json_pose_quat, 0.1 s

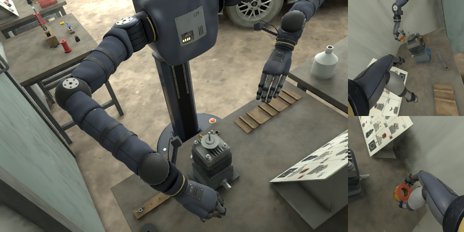R 637 -329 185, 1 0 -100, 77 64 0, 45, tips 15 14 125, 24 75 125, 6 74 125, -10 43 56, -22 42 51. L 440 75 247, 3 -19 -98, -47 87 -18, 96, tips 15 14 122, 21 -109 123, 4 -109 124, -13 -109 121, -28 -107 100. Base. Camera 896 -456 894, -63 25 -74, 52 84 -16
{"right": {"position": [0.637, -0.329, 0.185], "rotation": [0.004, 0.423, 0.906, 0.000], "gripper": 0.045, "thumb": [0.015, 0.014, 0.125], "index": [0.024, 0.075, 0.125], "middle": [0.006, 0.074, 0.125], "ring": [-0.010, 0.043, 0.056], "little": [-0.022, 0.042, 0.051]}, "left": {"position": [0.440, 0.075, 0.247], "rotation": [0.006, 0.241, -0.966, 0.095], "gripper": 0.096, "thumb": [0.015, 0.014, 0.122], "index": [0.021, -0.109, 0.123], "middle": [0.004, -0.109, 0.124], "ring": [-0.013, -0.109, 0.121], "little": [-0.028, -0.107, 0.100]}, "base": [0.000, 0.000, 0.000]}

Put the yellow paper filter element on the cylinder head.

{"right": {"position": [0.622, -0.317, 0.222], "rotation": [0.002, 0.422, 0.906, 0.000], "gripper": 0.031, "thumb": [0.016, 0.027, 0.123], "index": [0.023, 0.068, 0.124], "middle": [0.006, 0.069, 0.124], "ring": [-0.010, 0.043, 0.055], "little": [-0.021, 0.042, 0.051]}, "left": {"position": [0.440, 0.075, 0.248], "thumb": [0.015, 0.015, 0.122], "index": [0.021, -0.108, 0.123], "ring": [-0.013, -0.110, 0.121], "little": [-0.028, -0.107, 0.099]}}
